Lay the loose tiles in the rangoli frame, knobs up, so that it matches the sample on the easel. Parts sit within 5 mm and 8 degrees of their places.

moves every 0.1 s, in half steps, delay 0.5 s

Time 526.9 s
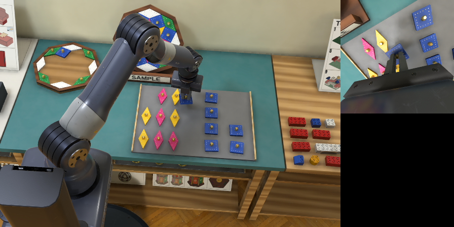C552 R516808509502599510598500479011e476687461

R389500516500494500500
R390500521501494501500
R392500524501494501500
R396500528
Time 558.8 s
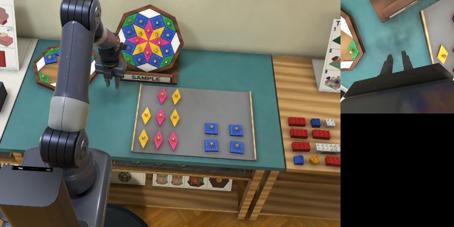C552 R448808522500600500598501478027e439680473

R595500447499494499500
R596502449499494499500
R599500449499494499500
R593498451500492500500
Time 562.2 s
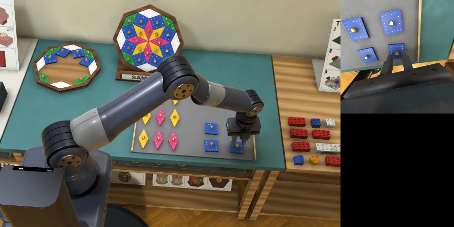C552 R567815460500600500600500508027e504703437

hold
hold
R499498501500500500474
hold
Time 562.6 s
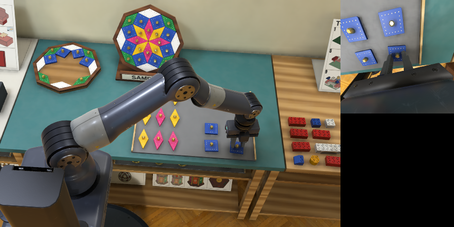C552 R566819460500600500600500508027e505705438

hold
hold
hold
hold
hold
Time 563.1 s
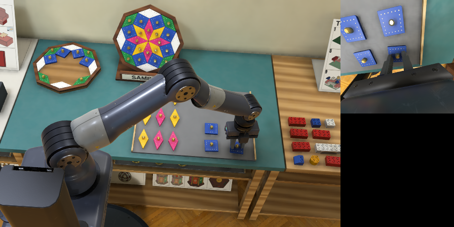C552 R566820460500600500600500508027e506706438

hold
R499484499
R497468500
R487462506
R474468513
R455470522500502500500
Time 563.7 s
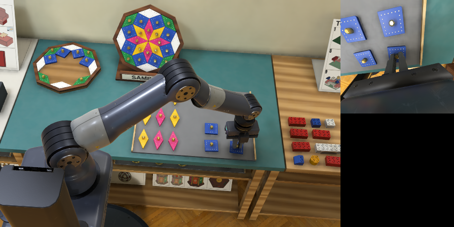C552 R566820460500600500600500508011e506706438

R433470530499504501500
R416478538500506500500
R406486541
R401494545500504500500
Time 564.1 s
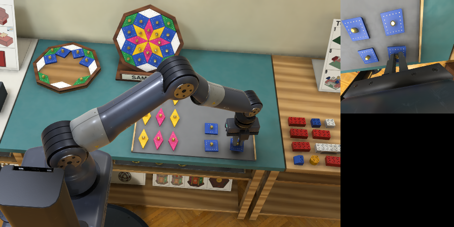C552 R566816461500600500600500508011e504703438

R401498548499504501500
R399500550500504503500
R401500548501504501500
R401500545501504501500
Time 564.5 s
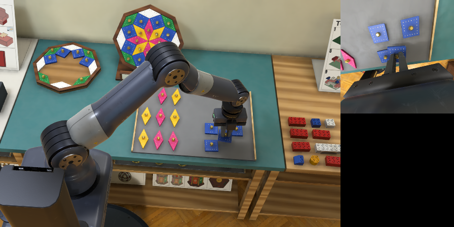C552 R555810466500600500600500506011e496692441

R401500545500504500500
R404498546500504500500
R405498547501506501500
R404498546
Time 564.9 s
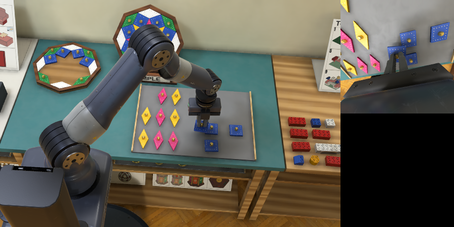C552 R531809478500600499600500502011e486685448

R404496546500504500500
R404496546500504500500
R402498547501504501500
R407500549501504501500
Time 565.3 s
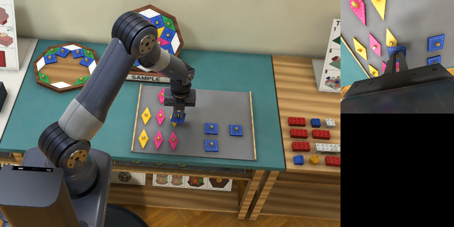C552 R509809488501600499600499499011e475680455

R408498550501504501500
R407498549501504501500
R407498546500504500500
R407498546500504500500
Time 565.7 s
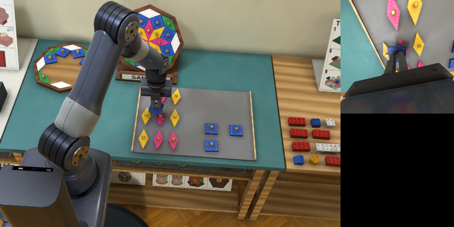C552 R488808498501600499600499495011e463678461

R404498548501504501500
R402500547500504503500
R402502547500504503500
R402502547501506501500
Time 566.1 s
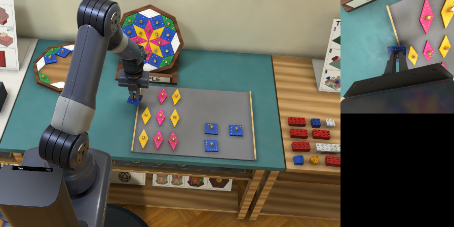C552 R467808509500600500600500492011e451678467

R402500547
R402500547500504500500
R402498547500504500500
R404498546501504501500
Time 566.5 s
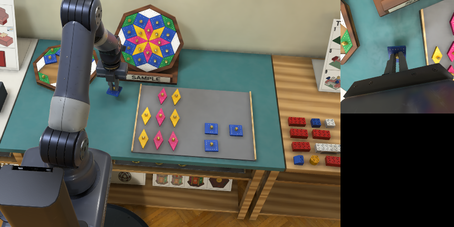C552 R446808519500600500599500489011e439679473

R408496544501504501500
R407496546501504501500
R405500547500504500500
R404502546500504500500
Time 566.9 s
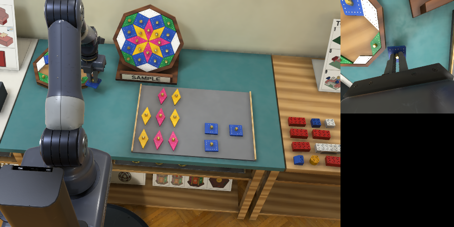C552 R425809530500600500599500485011e426684478

R407502543501504501500
R416504538501504501500
R429506534501504501500
R448514525501504501500
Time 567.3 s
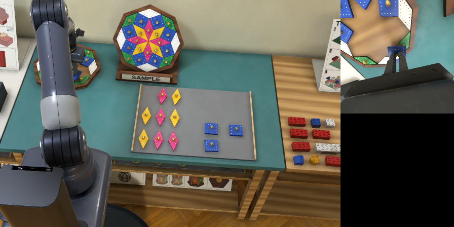C552 R404808540500600500598500482011e414690481

R465520515
R483522508
R493522504
R499514501
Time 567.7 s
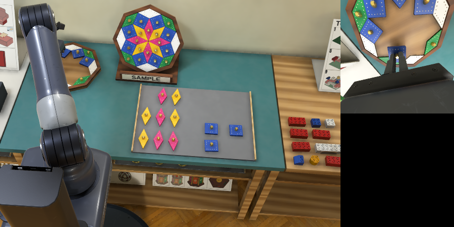C552 R383809550500600499598499479011e404700485

hold
hold
hold
hold
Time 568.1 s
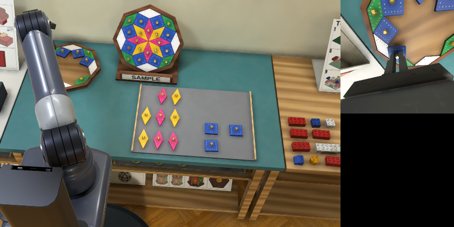C552 R375814554500600500597500477011e399708488

R503498497
R504498496
hold
R503496497
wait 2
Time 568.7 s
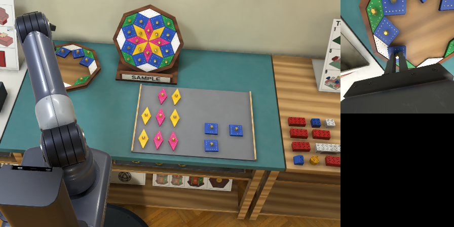C552 R374816554500600500597500477011e398710488

R503504497
R502508496500502500500
R502510496
R501508499
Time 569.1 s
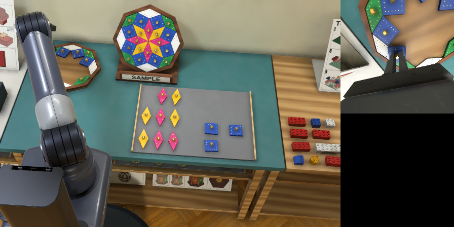C552 R375816554500600500597500477011e399709488

R499510499
R497510497
hold
hold
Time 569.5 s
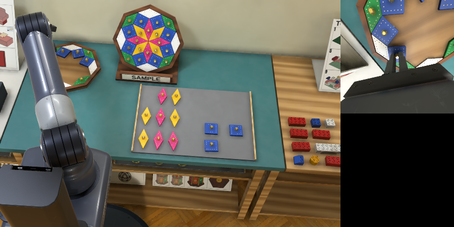C552 R375817554500600500597500476011e399710488

R501500499500500500514
R501500499500500500511
hold
hold
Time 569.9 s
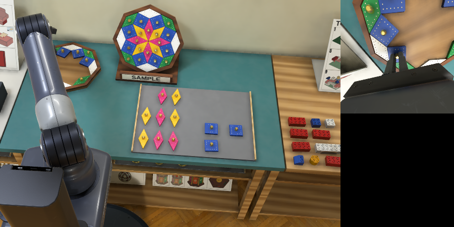C552 R374819554500600500597500476011e398711489

R501494499
R501482499
R503468497
R515464492500498500500
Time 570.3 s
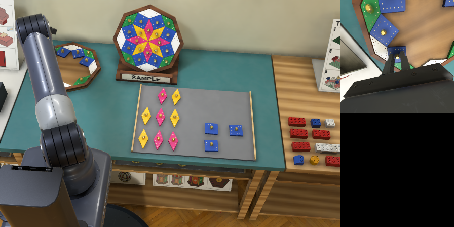C552 R374820554500600500597500476022e398712489

R529466485500494500504
R552468475500492500500
R573470467500490500500
R589478458500490500500
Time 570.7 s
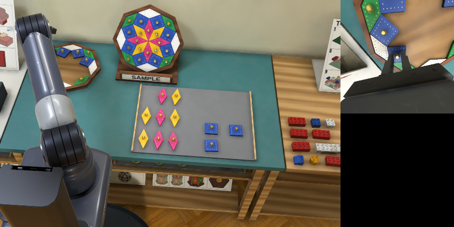C552 R374819554500600500597500476022e398711489

R598488453500490500500
R603496453500488500500
R603500456500488500500
R602500455500490500500
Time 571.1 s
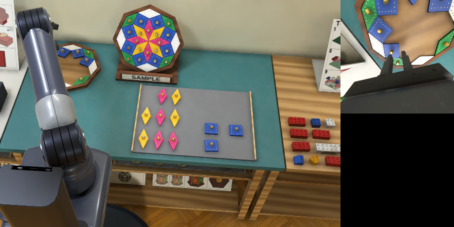C552 R380811551500600500598500480026e402702486

R599500455499490499500
R603498456499490499500
R603498459500490500500
R606498456500490500500
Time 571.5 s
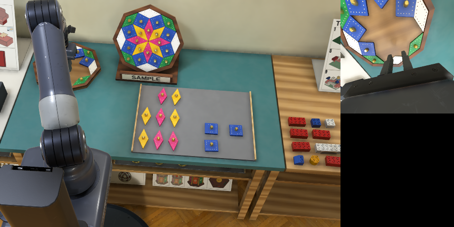C552 R401808542500600500599500488026e413691482

R607498455499488499500
R606498454499488499500
R602498455501490499500
R602498455501490499500
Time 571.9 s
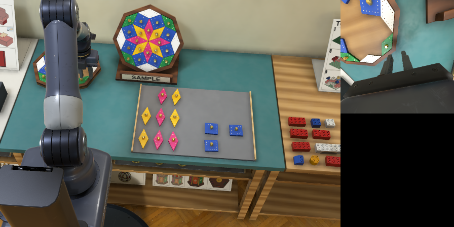C552 R423809533500600500600500496026e425685478

R606498454499490499500
R603498456499490499500
R603500456500490500500
R602500455500490500500
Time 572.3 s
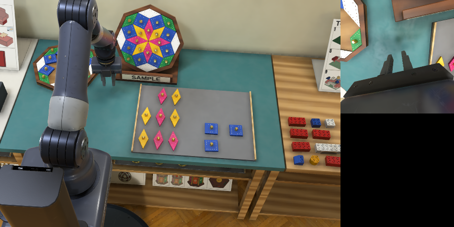C552 R446809523499600500600501505026e439681474

R599500455499490499500
R597498456499488499500
R599498455501488499500
R600498453501490499500
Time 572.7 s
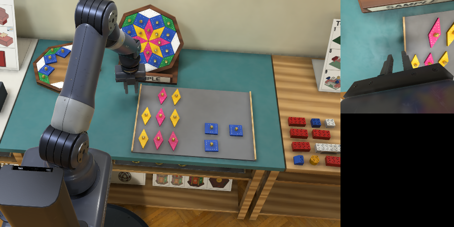C552 R466808515500600500599500511026e452680469

R600500453499490499500
R599500455499490499500
R599498455499490499500
R603500453499490499500
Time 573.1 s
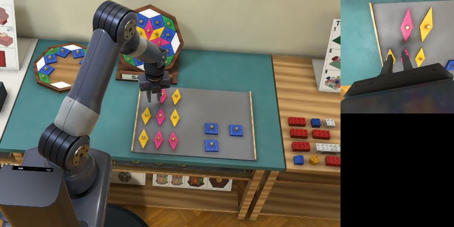C552 R491808504499600500598501521026e464681464

R600506456500490500500
R593514460501490499500
R578520468501490499500
R557522476499490499500
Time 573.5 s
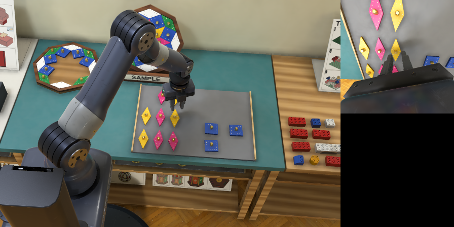C552 R513808494499600500596501529026e476683457

R535522485499494499500
R516514491
hold
hold
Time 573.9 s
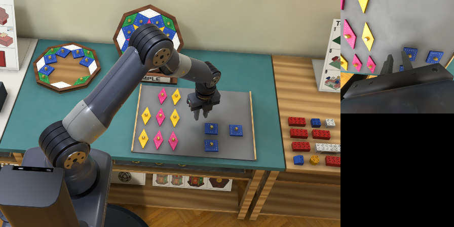C552 R535810485499600500593501536026e488690451

hold
hold
hold
R496498501
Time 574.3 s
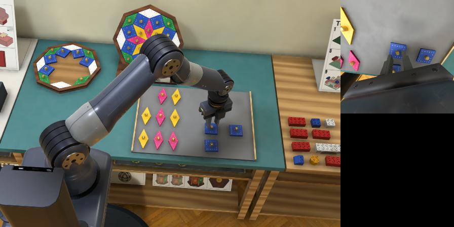C552 R544815481499600500591501541026e494696450

hold
R497500500
hold
hold
R499510499
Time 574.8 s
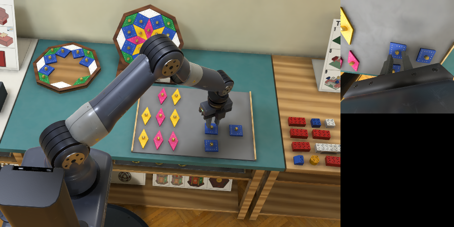C552 R544815481500600500591500540026e494696450

R499522499
R500524500
R500520500
R499510499
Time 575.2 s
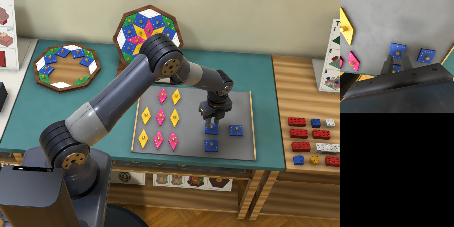C552 R544815481500600500591500540026e494696450

hold
hold
R499500499500498500474
hold
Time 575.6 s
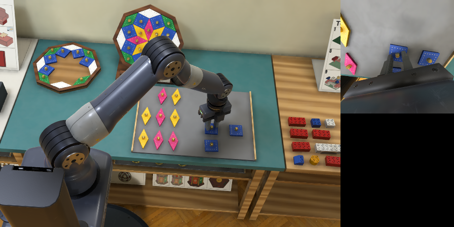C552 R544819481500600500591500540026e495698451

hold
R499498501
hold
hold
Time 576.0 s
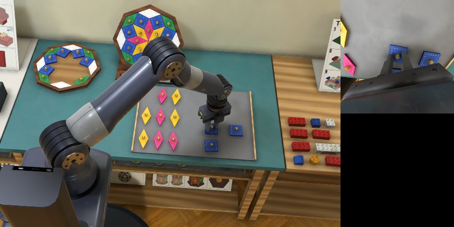C552 R544820481500600500591500541026e495699451

R499498499
hold
hold
R499482499
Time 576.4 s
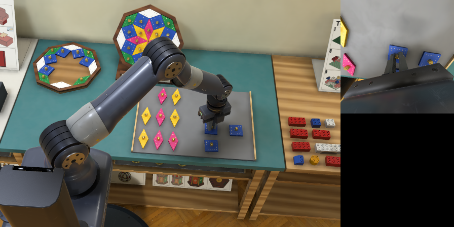C552 R544820481500600500591500541011e495699451

R496466498500502500500
R484464503500506500500
R470468511500510500500
R449468521500516500500
R430470527500522500500
R412478533500524500500
R397486538500524500500
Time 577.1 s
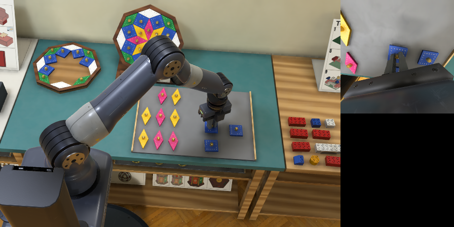C552 R544817481500600500591500541011e494697450

R394494538500522500500
R394496538501522501500
R394498538501524501500
R396500537500524500500
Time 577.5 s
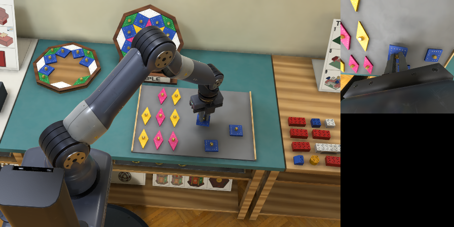C552 R536811484500600500595500532011e487689452

R394500538500524500500
R393500539501524501500
R394498538501522501500
R394496538501524501500
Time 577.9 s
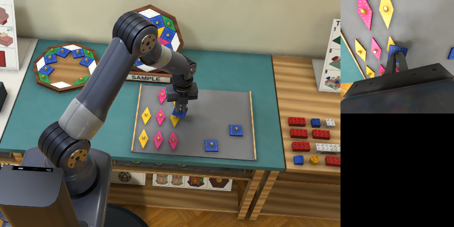C552 R511808494500600500599500512011e475682457

R394498541500524503500
R398500545500524503500
R399500550500524500500
R402498553500522500500
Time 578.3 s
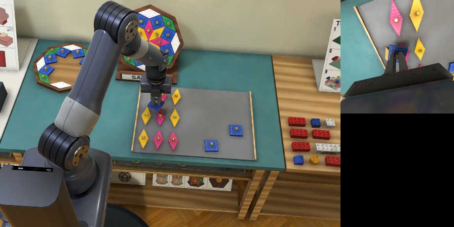C552 R488809502501600500600499494011e463679463

R403498554501522501500
R405500556501524501500
R407500559501524501500
R409502563500524500500
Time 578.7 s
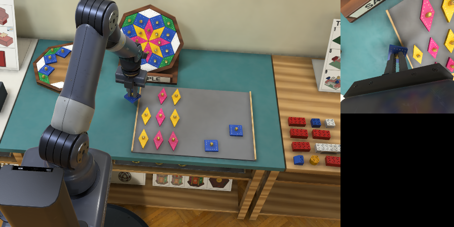C552 R467808510500600500598500478011e449678469

R414502569501524501500
R422506572501524501500
R432506571501524501500
R445508562501522501500
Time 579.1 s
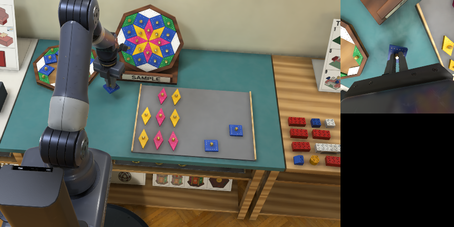C552 R443808523500600500591500459011e437681475

R459512550501518501500
R474518534500512500500
R485522519
R494524508
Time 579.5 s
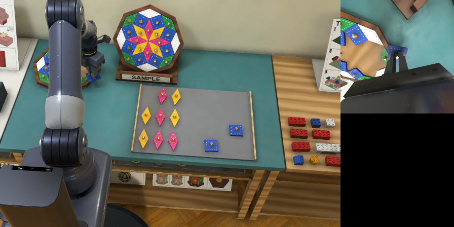C552 R424809539500600499582500443011e426689481

R499514501503502500500
hold
hold
hold
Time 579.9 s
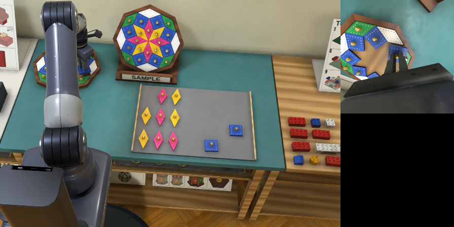C552 R415812549500600499574500433011e420698487

hold
hold
R504498499
hold
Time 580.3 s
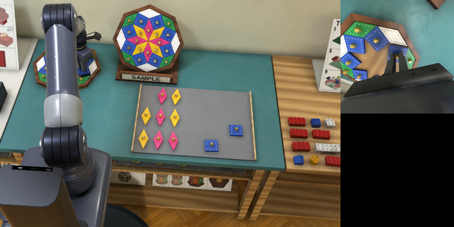C552 R413816551500600500573500431011e420700489

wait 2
R499504499
R497508497
R499510499500498500500
R499510499
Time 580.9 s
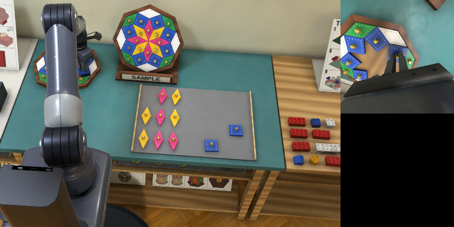C552 R414816551500600500573500431011e420700489

R501512499
R504510496
R504506496
hold
hold
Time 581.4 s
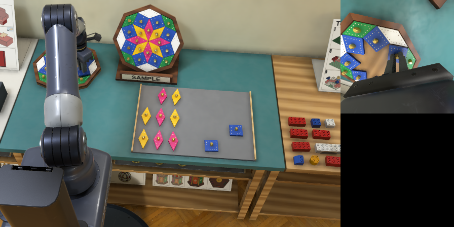C552 R413818551500600500573500432011e420701489

R501500499500500500514
R501500499500500500511
hold
hold
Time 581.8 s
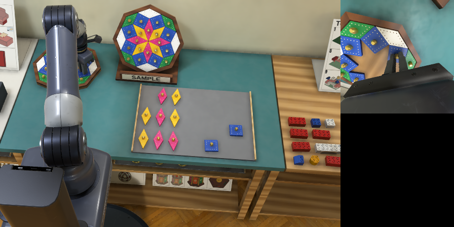C552 R414820551500600500573500432011e420703490

R500488497
R500474500
R506466495
R515466484500498500500
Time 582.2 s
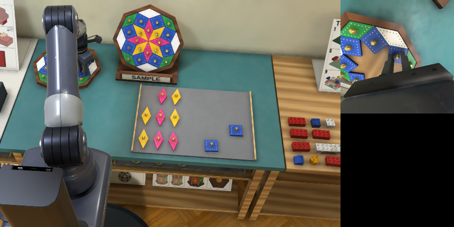C552 R414820551500600500573500432022e420703490

R527466468500494500504
R542468451500492500500
R559476437500490500500
R571486426500490500500
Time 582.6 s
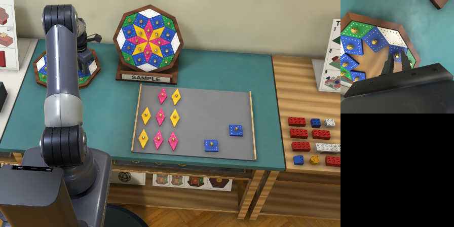C552 R414818551500600500573500432022e420701489

R580490421500490500500
R581492422500490500500
R583496428499490499500
R588502430499490499500
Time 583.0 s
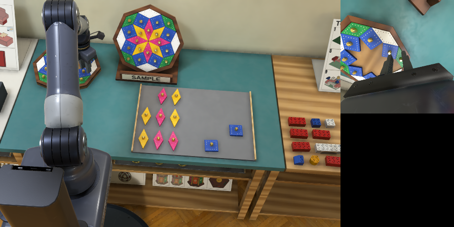C552 R419811545500600500576500435026e423692484

R593502433500490500500
R593500439500490500500
R594500443499490499500
R595500444499490499500
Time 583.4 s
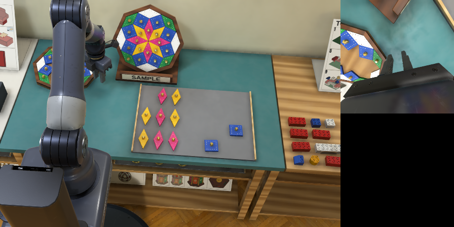C552 R436808529500600501581501441026e432683476

R594500443499492499500
R594500440499492499500
R594498437500490500500
R594496440500490500500
